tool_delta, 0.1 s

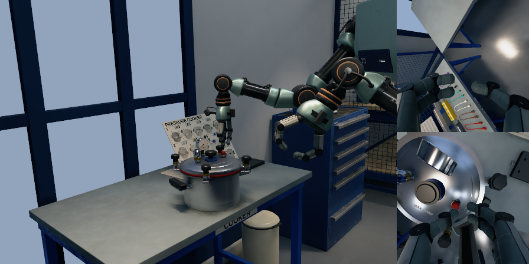R 90 326 1364, 0 100 0, 39 0 92, 14, tips 0 -16 146, 12 15 147, -12 15 146. L 213 239 845, -58 81 4, 81 58 -5, 25, tips 0 22 130, 12 -20 131, -12 -20 130. Base. Camera 556, -1 20 98, 100 4 0

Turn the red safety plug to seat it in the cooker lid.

R501500499500500500502t500498500i500502500m500502500 L500500500500500500500t500501500i500500500m500500500 B500500500
